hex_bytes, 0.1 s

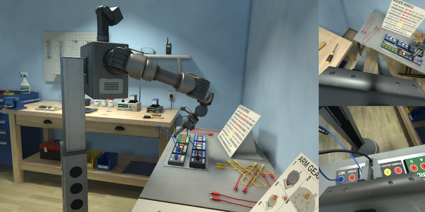R 117 385 1315, -66 74 14, 18 -2 98, 9. L -100 87 1766, 71 71 4, 5 0 -100, 32. Base. Camera 513, 1 16 99, 100 -3 0

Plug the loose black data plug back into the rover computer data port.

77880985F800800800FFF800800800800800800B4D800800800
